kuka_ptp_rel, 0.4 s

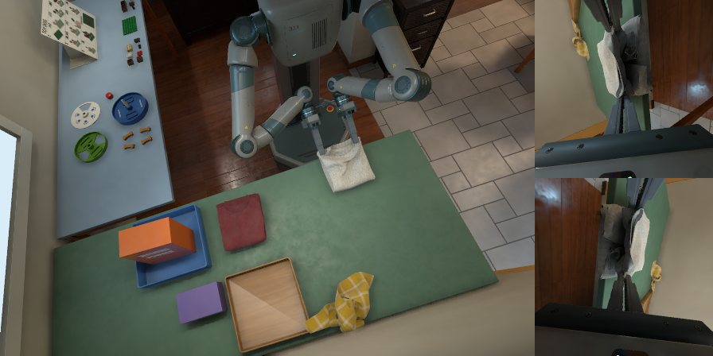R joints 55 24 -108 139 -12 -116 11, 483 -74 55, 86 1 -52, 52 1 86, 5. L joints 86 2 -143 139 16 -116 63, 481 81 57, 86 1 -51, -51 0 -86, 5. Torso joints 688. Base. Camera 1045 -293 1244, -40 -4 -91, 28 95 -16

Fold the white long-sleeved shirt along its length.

R: PTP_REL {A1 -4.42, A2 1.03, A3 3.57, A4 0.62, A5 -2.67, A6 0.35, A7 -4.50}
R: GRIP(0.0)
L: PTP_REL {A1 0.38, A2 -1.84, A3 -1.32, A4 0.41, A5 1.83, A6 0.31, A7 3.48}
L: GRIP(0.0)
SET_torso({t1 2.4})
